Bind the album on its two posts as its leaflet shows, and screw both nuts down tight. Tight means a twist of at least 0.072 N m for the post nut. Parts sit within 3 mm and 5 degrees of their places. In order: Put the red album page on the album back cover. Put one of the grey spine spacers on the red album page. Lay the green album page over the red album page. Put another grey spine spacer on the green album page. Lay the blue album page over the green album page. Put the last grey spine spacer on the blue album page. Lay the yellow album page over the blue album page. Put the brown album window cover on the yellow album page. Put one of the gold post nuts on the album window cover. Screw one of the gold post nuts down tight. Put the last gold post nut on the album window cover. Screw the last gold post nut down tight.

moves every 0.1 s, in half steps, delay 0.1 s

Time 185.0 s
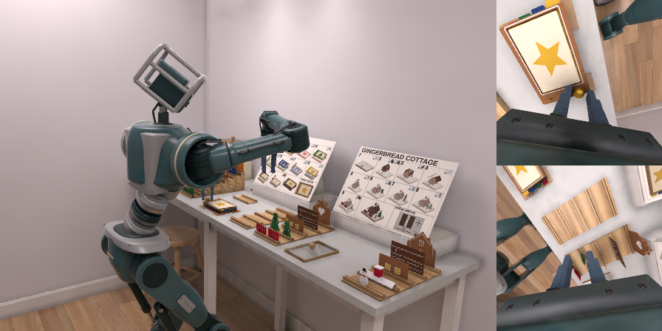C512 R521591653500600500594500534028e538545580 L454638710500600499404500471029e384571734

L502500500500380500500
L500500500500382500500
L500500500500382500500
L500500500500380500500
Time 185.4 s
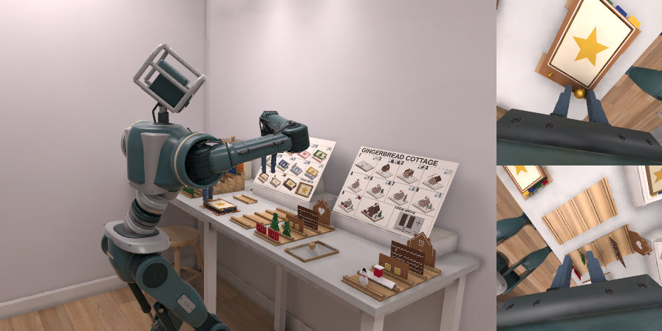C512 R521591653500600500594500534028e538545580 L455638710500600499463500407029e384573733

L500500500500400502500
L500500498500446500500
L500500498500484500500
hold
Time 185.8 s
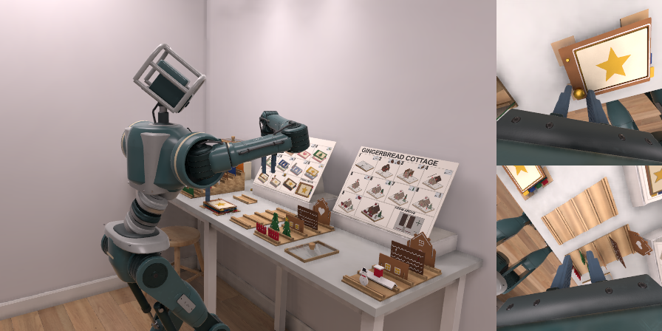C512 R521591653500600500594500534028e538545580 L455638710500600499508499400029e384574733

hold
hold
L500500500500500500497
hold
L500500500500500500497
